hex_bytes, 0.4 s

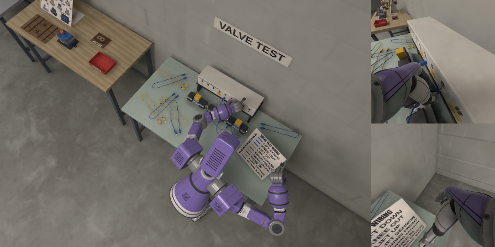R 649 1814 456, -9 84 53, 85 34 -41, 71, tips 16 -12 123, 15 105 124, 6 44 75, -10 40 66. L 445 2016 1061, 48 87 14, 69 -27 -67, 0, tips 16 -37 123, 16 -57 124, 6 -45 62, -10 -43 55. Base. Camera 2198, 2 91 41, 100 -2 0

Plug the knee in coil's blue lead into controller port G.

8008008008008008004228008008008008008008008008008008008007FB7FE803800800800FFF8008008008048107F8800800800800800800800800800
